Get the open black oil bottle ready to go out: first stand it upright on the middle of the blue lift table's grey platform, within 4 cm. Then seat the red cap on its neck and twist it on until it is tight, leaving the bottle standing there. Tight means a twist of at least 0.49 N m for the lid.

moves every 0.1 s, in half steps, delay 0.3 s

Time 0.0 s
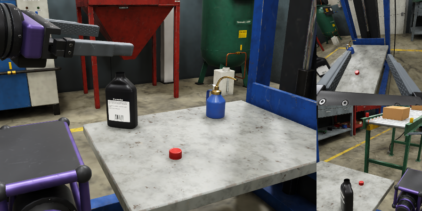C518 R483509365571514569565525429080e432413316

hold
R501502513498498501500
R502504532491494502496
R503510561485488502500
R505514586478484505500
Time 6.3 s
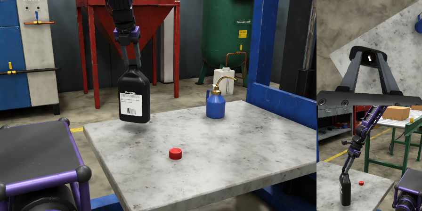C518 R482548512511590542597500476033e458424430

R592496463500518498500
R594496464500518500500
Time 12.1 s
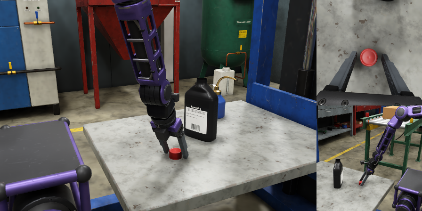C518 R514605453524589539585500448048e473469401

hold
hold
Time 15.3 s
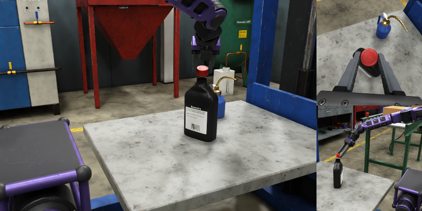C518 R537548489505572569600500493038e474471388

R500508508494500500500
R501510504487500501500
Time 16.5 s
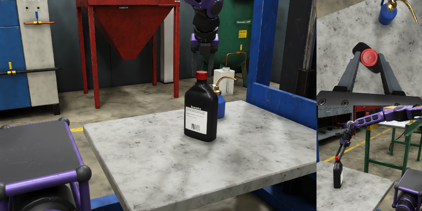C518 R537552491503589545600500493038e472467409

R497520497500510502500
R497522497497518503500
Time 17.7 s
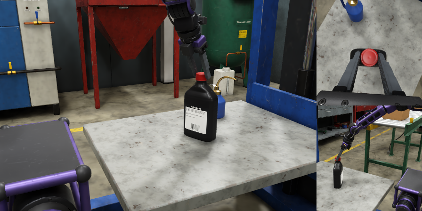C518 R538553490533589531568500427038e472450412

R492524500499570504500
R490524499499564504500
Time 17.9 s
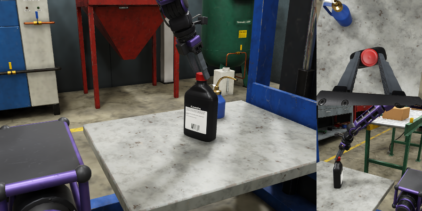C518 R538553490540589520545500411038e468445422

R490524499499554504500
R490524499499546504500
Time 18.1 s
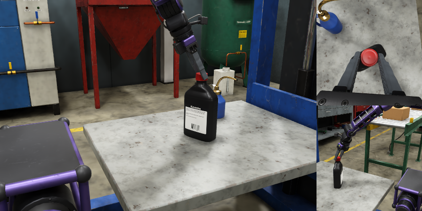C518 R539553490545589509520499402038e463445430

R488524497499536504500
R488522499499526504500
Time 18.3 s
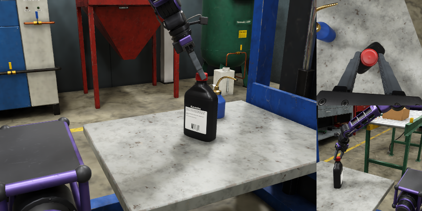C518 R539553490546589498497499400038e460448435

R492514500501514504500
R495508503501504502515
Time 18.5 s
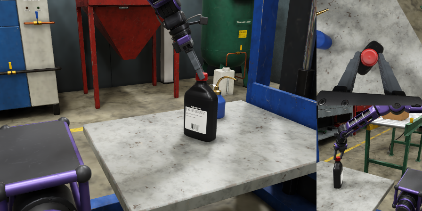C518 R539553490545589491482499402038e458453439

R495506503
hold
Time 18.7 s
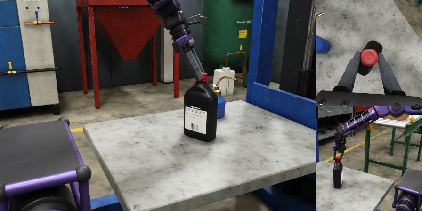C518 R539553490545589487474499403038e456457440

hold
hold
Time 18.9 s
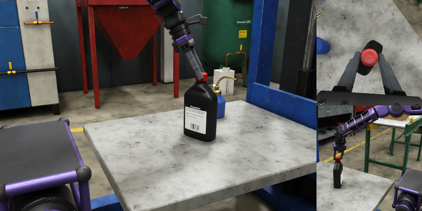C518 R538553490544589487473499404047e456458441

hold
R502500500502476500500
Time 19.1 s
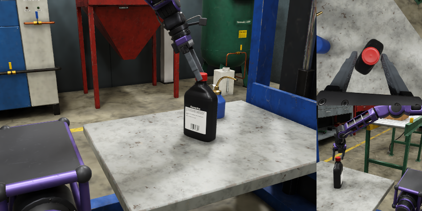C518 R538554490544589487473499404053e456458441

R503498503500450500500
R504496501500428500500
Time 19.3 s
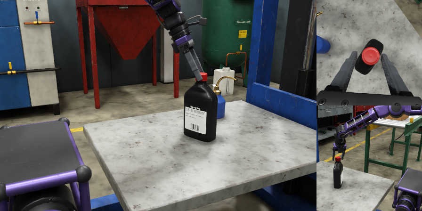C518 R538554490544589488473500404053e456458441

R499500504500414500500
R500500502502412500500
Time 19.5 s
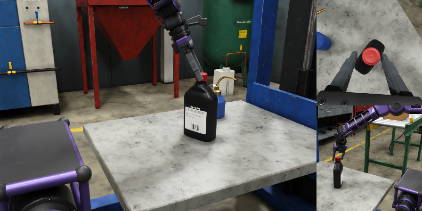C518 R538554490545589493485500401053e457455439

R500500502502414500500
R500500500502418500500
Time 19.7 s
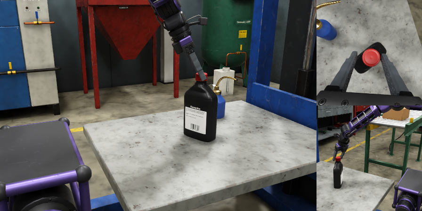C518 R538553490545589506514499401053e461448435

R500500500500422500500
R503500497500426500500
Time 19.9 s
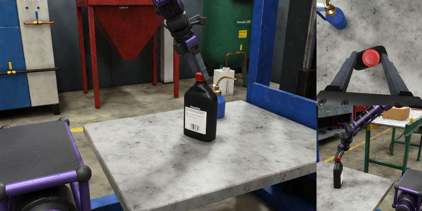C518 R538553491540589520546500411053e465444427

R501500496502432500500
R499500496502440500460
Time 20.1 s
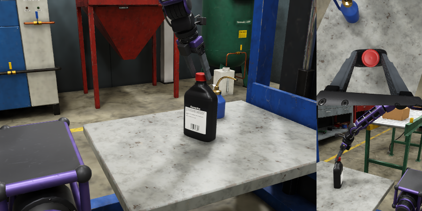C518 R538553491532589531570500429053e470447416

R499502498502462500460
R500502498500486500460
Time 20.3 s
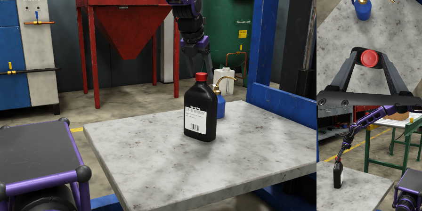C518 R538553491523589539587499450053e473454408

R500502500500498500490
R500504500500500500490
